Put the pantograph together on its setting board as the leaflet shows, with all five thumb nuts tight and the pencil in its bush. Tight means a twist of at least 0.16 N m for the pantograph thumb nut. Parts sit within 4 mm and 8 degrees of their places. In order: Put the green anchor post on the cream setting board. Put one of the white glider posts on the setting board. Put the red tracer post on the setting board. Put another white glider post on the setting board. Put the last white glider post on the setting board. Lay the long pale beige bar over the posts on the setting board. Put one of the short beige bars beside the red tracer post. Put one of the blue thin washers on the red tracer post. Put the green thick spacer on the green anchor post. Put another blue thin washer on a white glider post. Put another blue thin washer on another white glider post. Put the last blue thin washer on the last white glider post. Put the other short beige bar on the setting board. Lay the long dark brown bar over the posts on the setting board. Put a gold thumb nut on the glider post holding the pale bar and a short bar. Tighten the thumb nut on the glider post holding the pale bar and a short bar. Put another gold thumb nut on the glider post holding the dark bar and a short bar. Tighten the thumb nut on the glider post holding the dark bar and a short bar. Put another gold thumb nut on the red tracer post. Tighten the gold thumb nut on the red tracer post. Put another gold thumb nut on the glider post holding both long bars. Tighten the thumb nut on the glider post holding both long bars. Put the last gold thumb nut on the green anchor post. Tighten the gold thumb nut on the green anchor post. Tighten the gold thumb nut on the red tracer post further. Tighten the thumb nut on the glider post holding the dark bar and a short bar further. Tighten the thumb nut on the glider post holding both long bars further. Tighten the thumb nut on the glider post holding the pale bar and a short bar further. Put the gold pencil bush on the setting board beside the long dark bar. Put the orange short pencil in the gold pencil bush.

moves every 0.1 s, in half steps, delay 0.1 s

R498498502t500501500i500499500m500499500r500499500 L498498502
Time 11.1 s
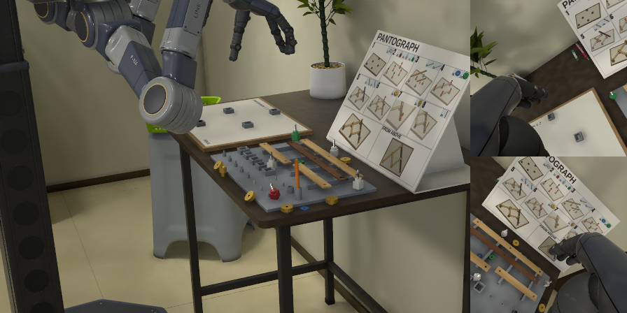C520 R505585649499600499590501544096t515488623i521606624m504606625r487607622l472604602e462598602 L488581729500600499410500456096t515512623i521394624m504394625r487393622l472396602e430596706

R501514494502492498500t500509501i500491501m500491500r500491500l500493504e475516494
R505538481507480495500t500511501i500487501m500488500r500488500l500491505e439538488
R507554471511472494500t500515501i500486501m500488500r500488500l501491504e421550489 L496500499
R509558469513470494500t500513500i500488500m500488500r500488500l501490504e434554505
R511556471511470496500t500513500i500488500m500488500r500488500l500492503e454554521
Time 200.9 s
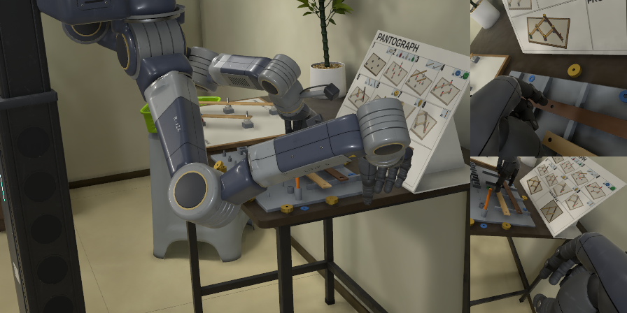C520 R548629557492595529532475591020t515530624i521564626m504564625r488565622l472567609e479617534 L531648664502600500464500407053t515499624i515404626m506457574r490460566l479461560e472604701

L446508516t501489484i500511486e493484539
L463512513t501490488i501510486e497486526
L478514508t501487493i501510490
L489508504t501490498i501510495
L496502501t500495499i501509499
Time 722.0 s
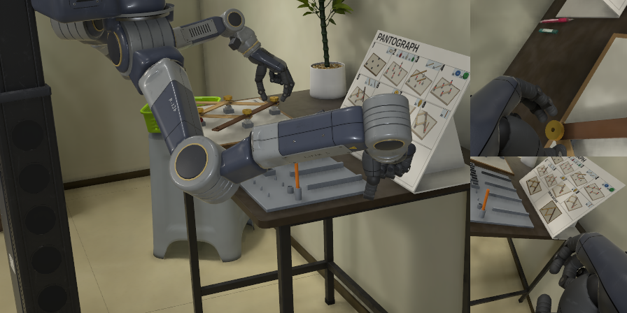C520 R549627557492595529532475591016t518525607i517569607m506543574r490540566l478539560e480609541 L517645780501600500401501515037t515479624i524427626m506427625r490460562l478460555e423605754

Lr500500502l500500502
Lr500500502
Lr500500502l500500501
Lr500500502l500500501
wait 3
L498498498l501501501
hold
L498500500
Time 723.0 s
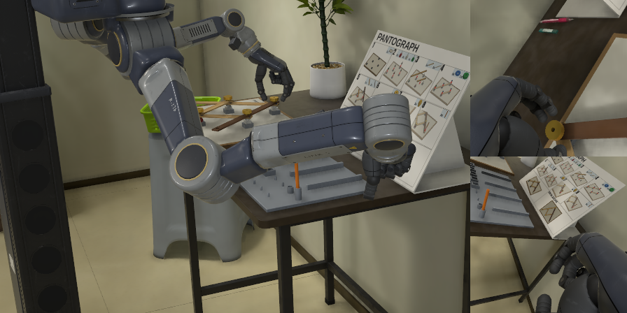C520 R549627557492595529532475591016t518525607i517569607m506543574r490540566l478539560e480609541 L517645780501600500401501515037t515479624i524427626m506427625r490460566l478460559e423605754

hold
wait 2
L498500500500498500500
L498500500500472502500
L496500499500434502500
L496498499500414500500
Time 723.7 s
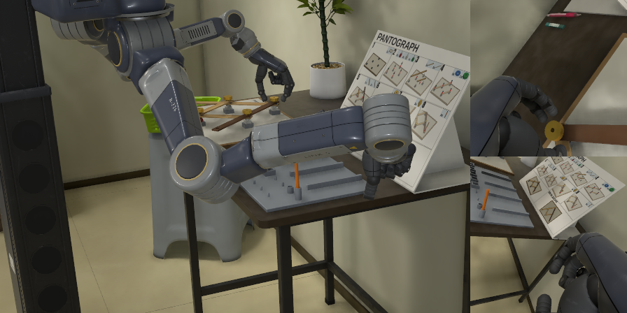C520 R549627557492595529532475591016t518525607i517569607m506543574r490540566l478539560e480609541 L517645780500600499400500507037t515479624i524427626m506427625r490460566l479461560e422606753

L498498498500408498500
L500498498500428498500
L500498498502464498500
hold
hold
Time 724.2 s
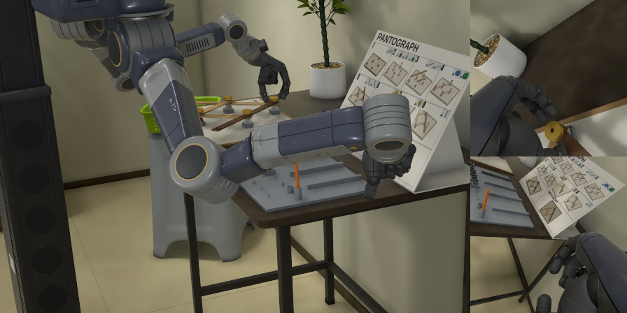C520 R549627557492595529532475591016t518525607i517569607m506543574r490540566l478539560e480609541 L517645781501600500417501444037t515479624i524427626m506427625r490460566l479461560e419612750

Lt500495500i500506500m500505500
hold
Li500506500m500505500
Lt500496500i500506500m500505500
Lt500496500i500506500m500505500
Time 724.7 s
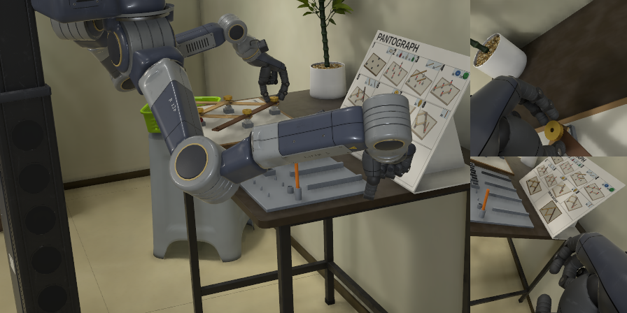C520 R549627557492595529532475591016t518525607i517569607m506543574r490540566l478539560e480609541 L517645781501600500417501445027t515475624i524433626m506432625r490460566l479461560e419612750

Li500506500m500505500
Lt500496500i500502499m500505500
Lt500501500m500505500
Lt500494499i499506499m500502499
Lt501483495i498511497m500507496r500500497l500500498
Lt502477492i498514496m500509495l501500497
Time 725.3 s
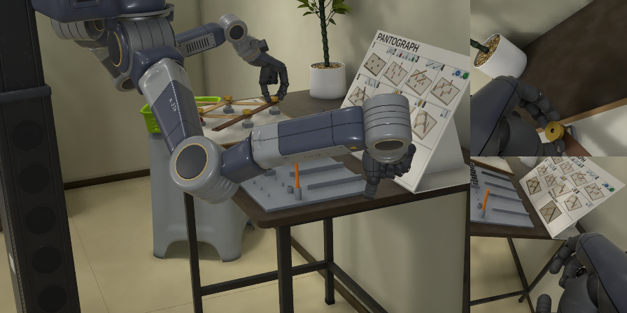C520 R549627557492595529532475591016t518525607i517569607m506543574r490540566l478539560e480609541 L517645781501600500417501445020t515472625i524437626m506438626r490460566l479461560e419612750

Lt502479493i498512496r500500497
Lt502479493i498513496m500510496r500500497l501499497
L498498502498506500500t502479493i497514496r500500497e499492506
L498500502498518500500t502478492i497514495m499511495r500500497l500500498e496490509
L498500500500526500500t502477492r500500497l500500498
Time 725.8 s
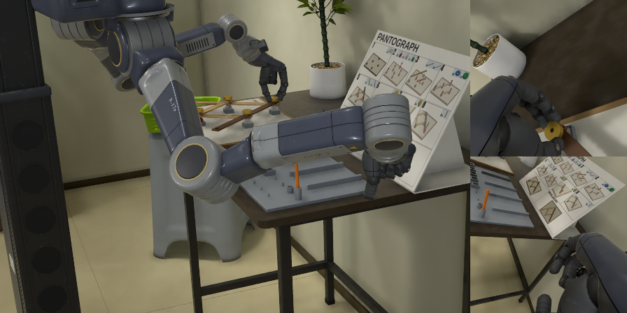C520 R549627557492595529532475591016t518525607i517569607m506543574r490540566l478539560e480609541 L517645781501600500416501446016t515470624i525439626m506438625r490460562l479460555e419612750

L498500500500530500500
L498498500500530500500t501474490i497516494m500511495r500499497l500499498
L498498500500530500500t501471489i497517494m500512495l500499498
L498500500500530500500t499471489
L498500500500528500500r499499499l500499499
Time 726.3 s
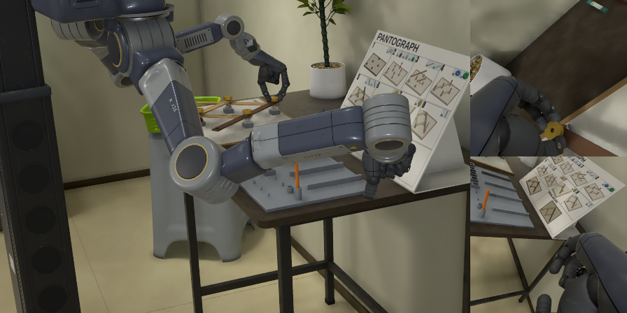C520 R549627557492595529532475591016t518525607i517569607m506543574r490540566l478539560e480609541 L517645780500600500405500467015t518470624i524439626m505440624r490460558l479460553e418610752

L498498498500524500500t496472488i496518493l500499499
L498498498500518500500
L498500500500514500500r500498499
L498500500500510500500t495473489
L498498500500510500500
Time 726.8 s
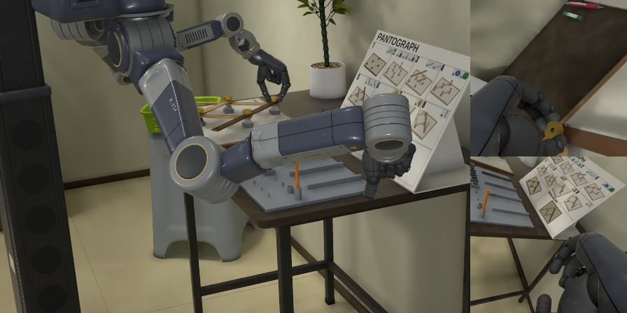C520 R549627557492595529532475591016t518525607i517569607m506543574r490540566l478539560e480609541 L517645780500600500401500489015t520469624i523438626m504440624r490458557l478458551e419608753

L498498500500510500500t494473489
L498500500500510500500
L498500500500510500500t493473489m501510495
L498498500500512500500
L498498500500512500500t492473489
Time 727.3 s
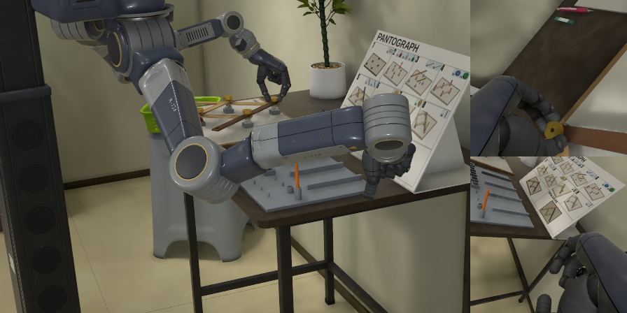C520 R549627557492595529532475591016t518525607i517569607m506543574r490540566l478539560e480609541 L517645780500600500400500497015t520469624i523438626m504440624r490457556l478458551e420608753

L498498500500510500500
L498498500500510500500
L498498500500512500500t492473488i498518493
L498498500500500500500
hold
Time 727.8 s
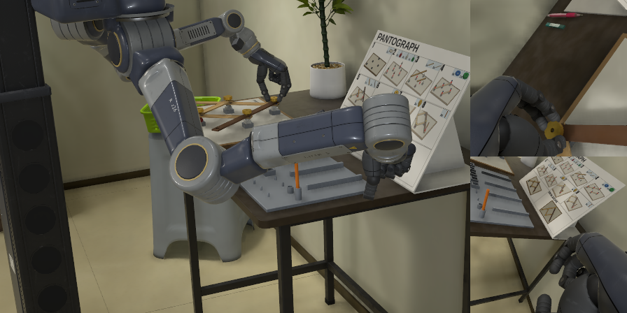C520 R549627557492595529532475591016t518525607i517569607m506543574r490540566l478539560e480609541 L517645780500600500400500506015t519469624i523438626m505440625r490457556l478458551e422606754

hold
Lt506476491
Lt515481494i495518494m500511495
Lt513492499i496516494
Li496517494m500510496
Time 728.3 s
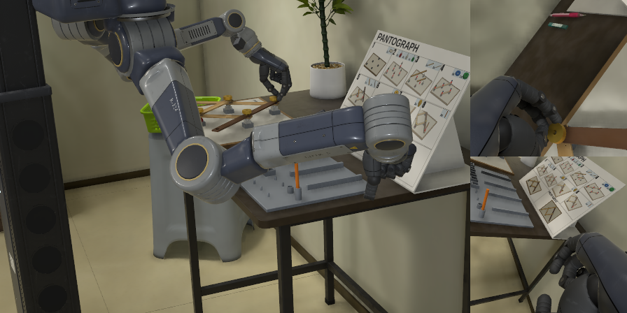C520 R549627557492595529532475591016t518525607i517569607m506543574r490540566l478539560e480609541 L518645780500600500400500505000t504450616i524442626m506444623r490457556l478458551e422606754

L493498497t513491497
L493492497
L491486496
L491484496
L493484497
L493484497t512489496i495519493m498513494
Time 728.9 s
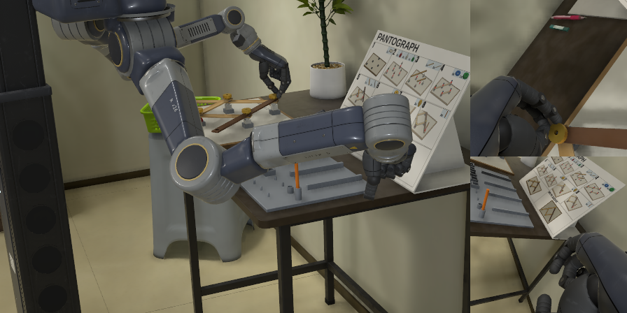C520 R549627557492595529532475591016t518525607i517569607m506543574r490540566l478539560e480609541 L517642780500600500400500505000t505450617i525442626m507444624r490457556l478458551e421606754

L492488499
L492496500
Lt512489496i497518492m500515492
Li497517493
hold
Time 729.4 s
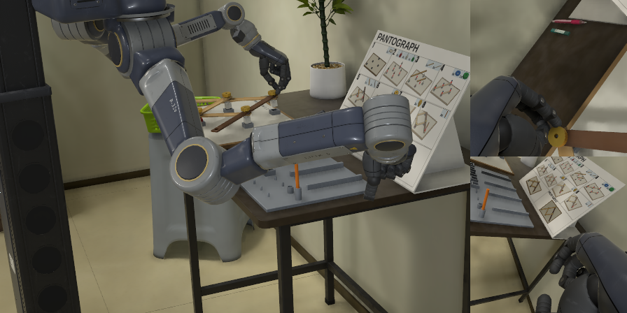C520 R549628557492595529532475591016t518525607i517569607m506543574r490540566l478539560e480609541 L518640780500600500400500505000t505449617i524446626m505444626r490457556l478458551e422605754

L496498499500500500500t511488496m500516492
L496498501i495516493
Li496516493
Lt511488495i497515494m499517491
Li499515494m499518491
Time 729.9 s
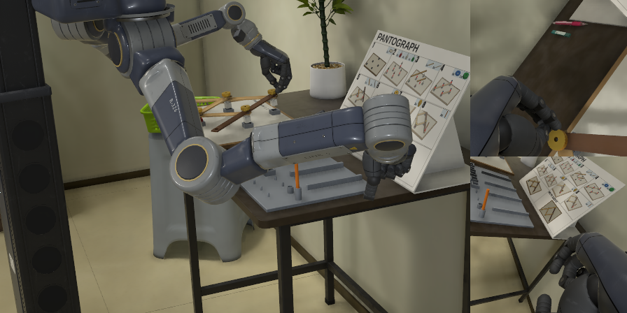C520 R549627557492595529532475591016t518525607i517569607m506543574r490540566l478539560e480609541 L518639779501600500400501506000t507447618i520449625m506443627r490457556l478458551e422605754

hold
hold
Lt511488495
Lt508499500i502505497m504510494r500501502l500501501
Lt504519505i503489500m504494498r500502506l501502505
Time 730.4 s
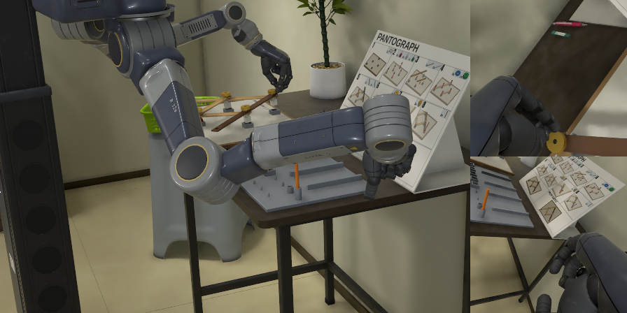C520 R549627557492595529532475591016t518525607i517569607m506543574r490540566l478539560e480609541 L519639779501600500400501506000t507447618i519451625m502443627r490457556l478458551e422605754

Lt503531506i503479501m503485499r500501506l501503506
Lt504532506i502480501m501486499r500501504l501501507
Lt505520502i502484500m501488500r500500502
Lr500500502
Lr500500502l500500501
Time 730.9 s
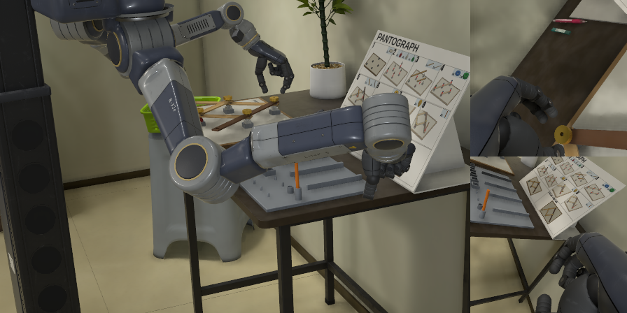C520 R549627557492595529532475591016t518525607i517569607m506543574r490540566l478539560e480609541 L517639780501600500400501505036t514479624i524428625m506427625r490459563l479461559e422605754

Li500499500r500500502
Lr500500502
hold
Lr500501501
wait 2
L496500499500484500500
L492502500500470500500
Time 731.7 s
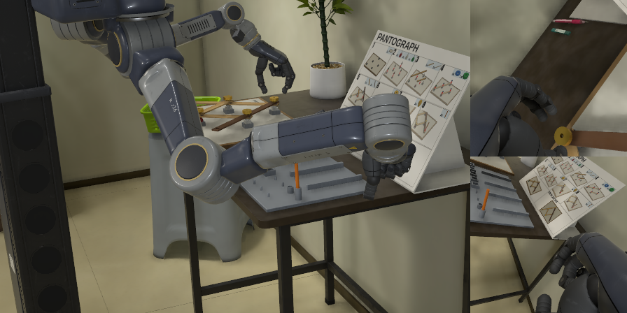C520 R549627557492595529532475591016t518525607i517569607m506543574r490540566l478539560e480609541 L517639780500600500400500504040t515481624i524426625m506426625r490460566l479461559e422605754

L492502500500464500500
L496500499500464500500
L498500500500466500500
L500500500500466500500
L500500500500464500500
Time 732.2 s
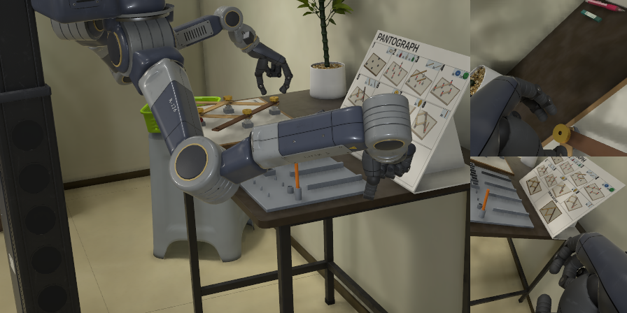C520 R549627557492595529532475591016t518525607i517569607m506543574r490540566l478539560e480609541 L517640780500600500404500471040t515481624i524426625m506426625r490460566l479461559e419608753

L498498500500464500500e502502498
L498498500500466500500
L498498502500466500500
L498500500500464500500
L498500500500464500500
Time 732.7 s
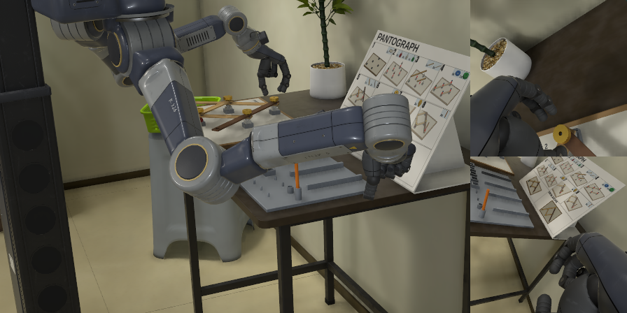C520 R549627557492595529532475591016t518525607i517569607m506543574r490540566l478539560e480609541 L517640781500600500419500441040t515481624i524426625m506426625r490460566l479461559e420610752

L498500500500466498500
L498500500500466500500
L498500500500464500500
L498498502500464500500e523492498
L498500500500466500500
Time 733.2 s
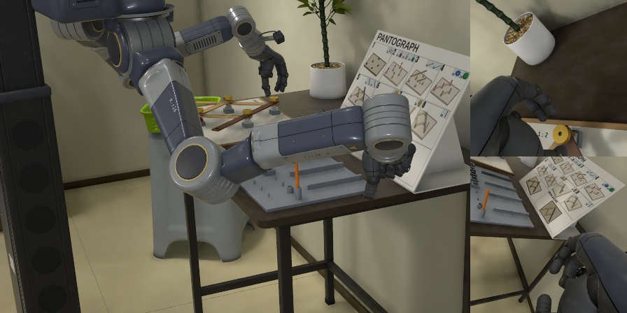C520 R549627557492595529532475591016t518525607i517569607m506543574r490540566l478539560e480609541 L517640781501600500443501418040t515481624i524426625m506426625r490460566l479461559e424611750

L498500500500466500500
L498500500500464500500
L498498500500464500500
L498498500500466500500
L498498500500466500500
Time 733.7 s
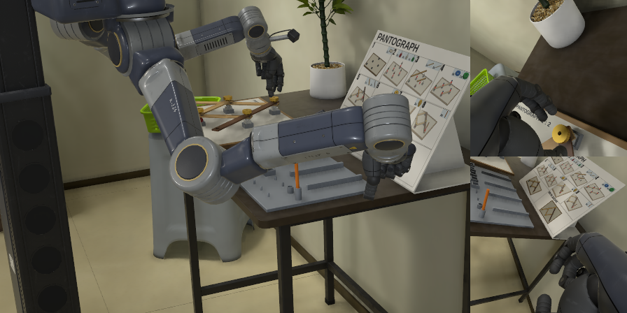C520 R549627557492595529532475591016t518525607i517569607m506543574r490540566l478539560e480609541 L517640782501600500473501404040t515481624i524426625m506426625r490460566l479461559e431609748

L496500501500466500500
L496500501500464500500e532484494
L498500500500464500500
L500500500500466500500
L498500500500466500500
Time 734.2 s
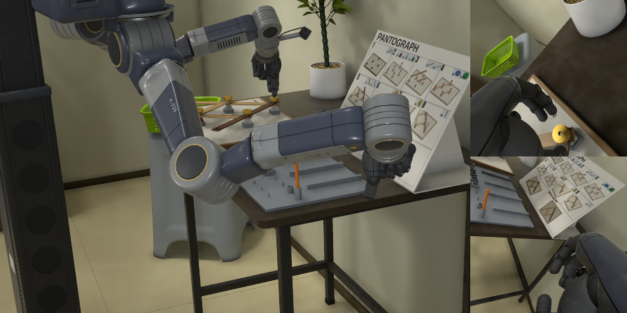C520 R549627557492595529532475591016t518525607i517569607m506543574r490540566l478539560e480609541 L517640782501600501506501400040t515481624i524426625m506426625r490460566l479461559e439606746

L498498500500466500500
L498498500500464500500
L498500502500464500500
L498500502500466500500
L496502499500468500500
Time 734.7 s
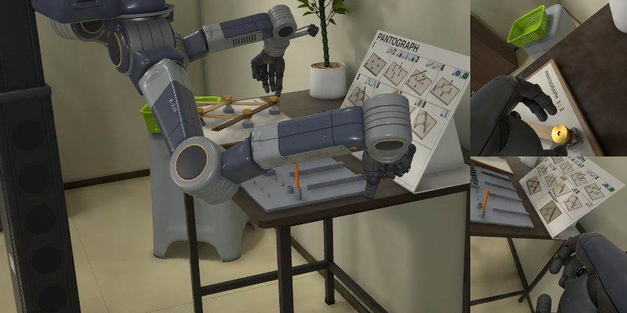C520 R549627557492595529532475591016t518525607i517569607m506543574r490540566l478539560e480609541 L517640782501600501538501408040t515481624i524426625m506426625r490460566l479461559e448602742

L498508500500480500500
L496518501
L498520502
L498520502
L498514500
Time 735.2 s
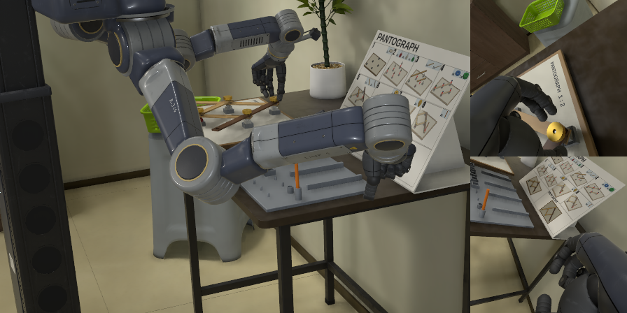C520 R549627557492595529532475591016t518525607i517569607m506543574r490540566l478539560e480609541 L517644782501600501549501413040t515481624i524426625m506426625r490460566l479461559e453600739

hold
hold
hold
L496496501
Lt500496500i500504500m500504500
Lm500505500
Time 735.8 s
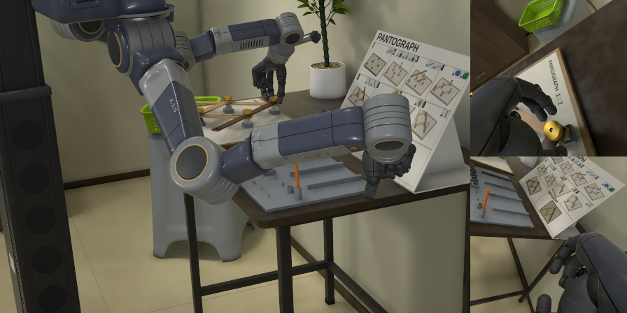C520 R549627557492595529532475591016t518525607i517569607m506543574r490540566l478539560e480609541 L517645782501600501549501413040t515481624i524426625m506426625r490460566l479461559e452601739

Lt500496500i500504500m500505500
Lt500497500i500504500m500505500
Lt499497500i500504500m500505500
Li500504500m500505500
Lt500497500i500504500m500505500
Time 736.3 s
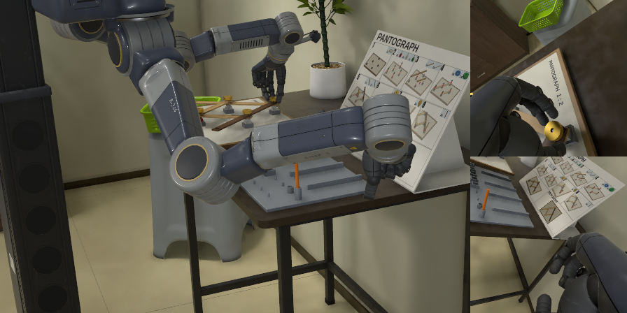C520 R549627557492595529532475591016t518525607i517569607m506543574r490540566l478539560e480609541 L516645782501600501549501413028t515476624i524432625m506434625r490460566l479461559e452601739

Lt500497500i500504500m500505500
Lt500496500i500504500m500502500
Lt500496500i500504500m500500499
Lt500501500i499500500m500501499
Lt501490497i499505498m500507497r500500499l500500499
Lt502481494i498509497m499512496r500500497l501500497
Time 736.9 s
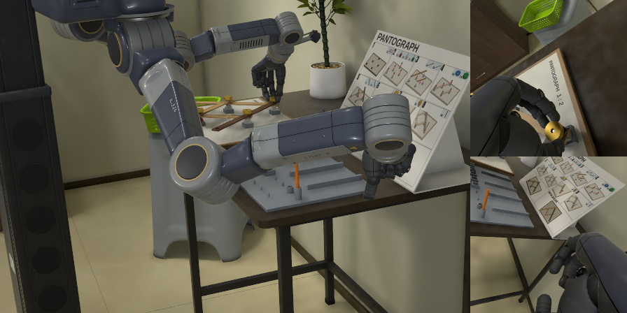C520 R549627557492595529532475591016t518525607i517569607m506543574r490540566l478539560e480609541 L516645782501600501549501413020t515472624i524437626m506437625r490460566l479461559e452601739

Lt502480494i499510497
Lr500500497
L498498502498502500500r500500497l501500497
L498498502498512500500i498509497
L498498502500522500500r500500497
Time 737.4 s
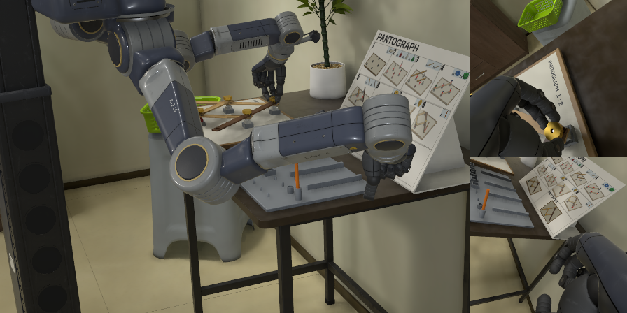C520 R549627557492595529532475591016t518525607i517569607m506543574r490540566l478539560e480609541 L516645782501600500548500412017t515471624i524439625m505439625r490460561l479461555e452601739

L498500500500528500500t501481494r500500497l500500498e473512515
L498500502500530500500
L498498502500530500500
L498498500500530498500t499477492i498511496m500510496r500499498l500499499
L498500500500528498500t499474490i498513495m500511495l500499499
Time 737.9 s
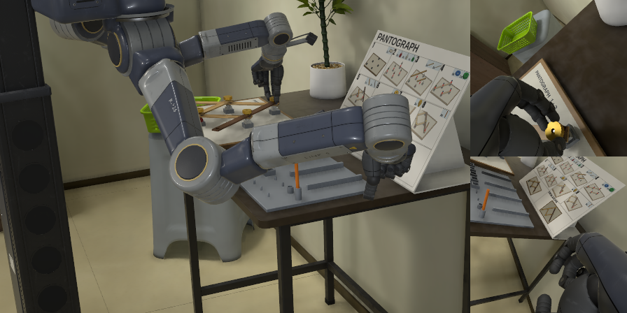C520 R549627557492595529532475591016t518525607i517569607m506543574r490540566l478539560e480609541 L516645782500600500526500403016t518471624i523438625m505441625r491460558l479461553e445605743

L500500500500528500500t498473490i498514495l500499499
L500500500500522500500t497473490r499499499l500499499
L500498500500514500500t495474490i498515495
L500498502500510500500m501511495r499498499l500499499
L498500502500510500500
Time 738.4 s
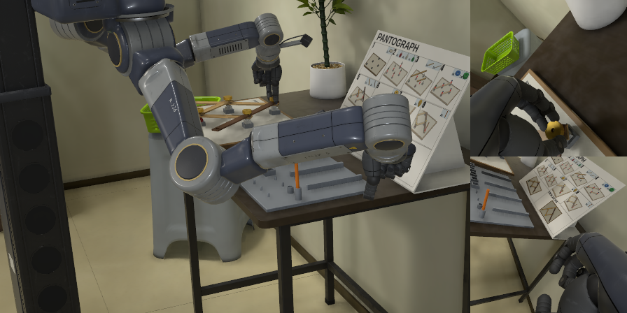C520 R549627557492595529532475591016t518525607i517569607m506543574r490540566l478539560e480609541 L517645782500600501505501400015t520470624i523438625m505441625r490459557l478459551e440608745

L498500500498512498500t494474490
L498500500498512500500
L498500500500510500500t492474489r500499500
L498500500500500500500
hold
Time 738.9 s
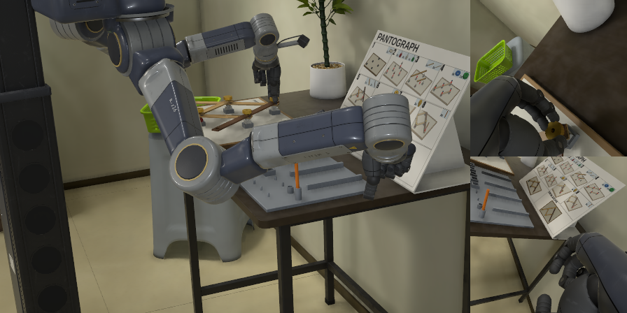C520 R549627557492595529532475591016t518525607i517569607m506543574r490540566l478539560e480609541 L517645782501600500496500400015t520470624i523438625m506441625r490457556l478458551e437609745

hold
Lt491474489i499514495
hold
Lt493475490i498513495m500511495
Lt495488496i498506498m500505498
Lt501500500i499500500m500501500
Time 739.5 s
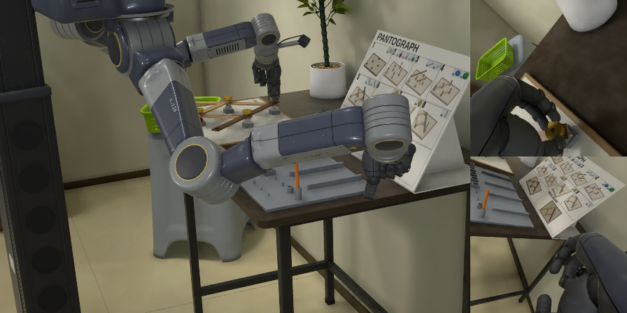C520 R549627557492595529532475591016t518525607i517569607m506543574r490540566l478539560e480609541 L517645782501600500498500400016t519470624i524438625m506440625r490457556l478458551e438609745

Lt501502500i499498500m500499500
Lt500503500i500497500m500497500
Lt499503500i500496500m500496500
Lt498508500i500491500m500489500r500501502l500501502
L498498502t497506500i500493500m500488499r500503504l500501503
Lt497504500m500492500r500502506l501503504
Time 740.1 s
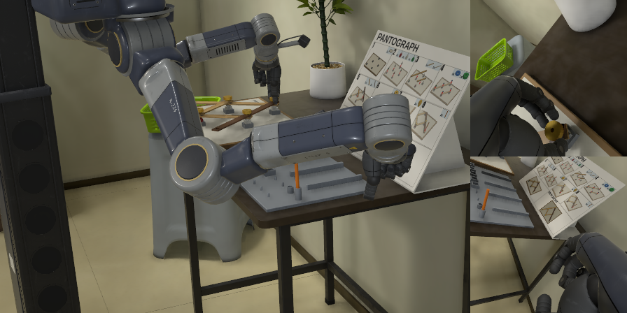C520 R549627557492595529532475591016t518525607i517569607m506543574r490540566l478539560e480609541 L517645782501600500497500400024t519474624i524434625m506436625r490457556l478458551e438609745

Lt497501500m501498500r500500504l501501505
Lr500500503
Lr500500502l500500503
Lr500500502
Lr500500502l500500502
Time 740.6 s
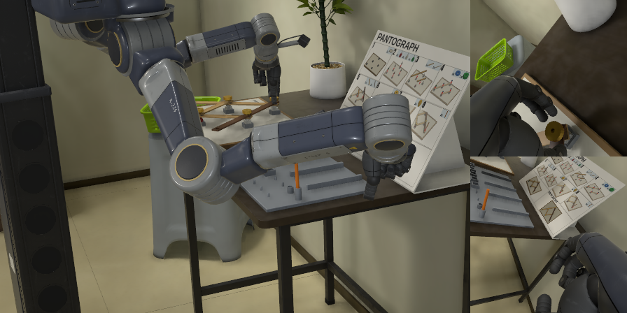C520 R549627557492595529532475591016t518525607i517569607m506543574r490540566l478539560e480609541 L517645782501600500497500400036t515479624i524428625m507427625r490459563l479461557e438609745

Lr500500502
hold
L487490502500498500500r500501501
L472478507500494500500t500501500i500498500m500499500
L450478515500490500500
L427486523500484500500
L412494526500478500500
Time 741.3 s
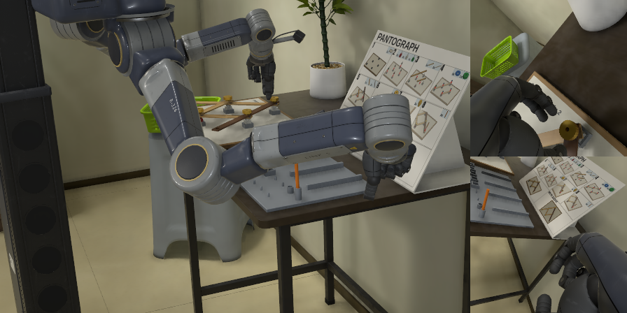C520 R549627557492595529532475591016t518525607i517569607m506543574r490540566l478539560e480609541 L511642784501600500502500400038t515480624i524427625m507427625r490460566l478461559e434610746

L410498526500478500500
L418502523500480500500e450516505
L433504520500484500500
L448508515500488500500
L463510511500492500500
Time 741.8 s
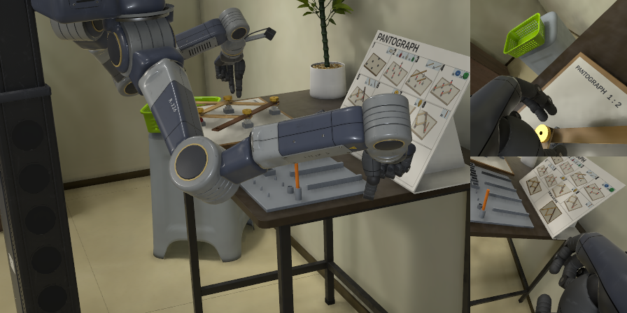C520 R549627557492595529532475591016t518525607i517569607m506543574r490540566l478539560e480609541 L491641790501600501519501402039t515480624i524426625m507426625r490460566l478461559e420615747

L477514506500494502500
L489516502
L496512501
hold
hold
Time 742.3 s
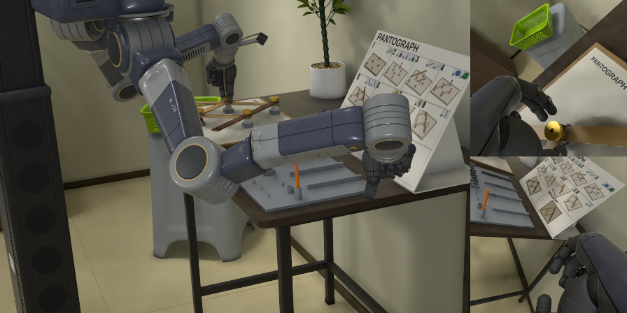C520 R549627557492595529532475591016t518525607i517569607m506543574r490540566l478539560e480609541 L484645792500600501524501403039t515480624i524426625m507426625r490460566l478461559e417618746

Li500501500m500501500
Lt500496500i500505500m500505500
hold
Li500505500m500505500
Lt500497500i500505500m500505500
Lt500497500i500505500m500505500
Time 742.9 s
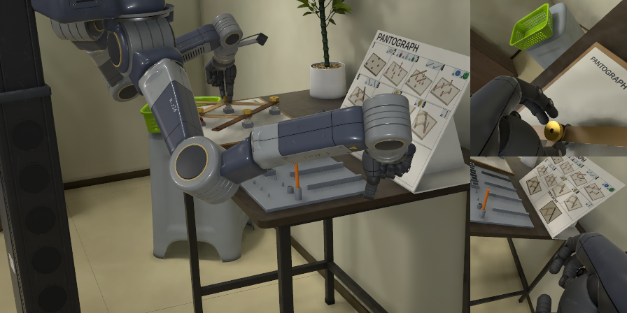C520 R549627557492595529532475591016t518525607i517569607m506543574r490540566l478539560e480609541 L484645792500600501524501403030t515476624i524432625m507432625r490460566l478461559e417618746

Li500505500m500505500
Lt499497500i500505500m500505500
Lt499497500i500505500m500505500
Lt500496501i500505500m499500500
Lt500495499i499503499m499504498
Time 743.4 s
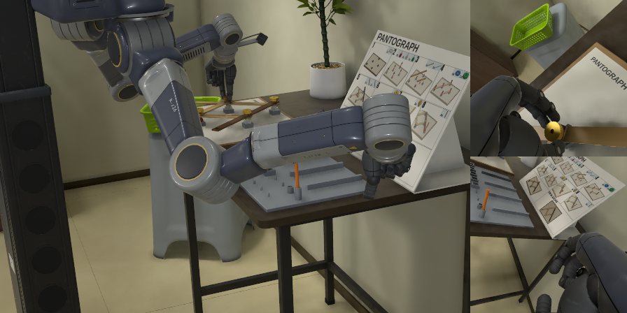C520 R549627557492595529532475591016t518525607i517569607m506543574r490540566l478539560e480609541 L484645792500600501524501403020t515473624i524438626m507438626r490460566l478461559e417618746

Lt502484495i498507497m499509496r500499498l501500498
Lt503475491i498512495m500513494r500500497
Lt502481494i498510497m500510496l501499497
Lt502481494i498511497m500511496r500500497
Lr500500497l501500498
Lt502480494i498512496l500500498
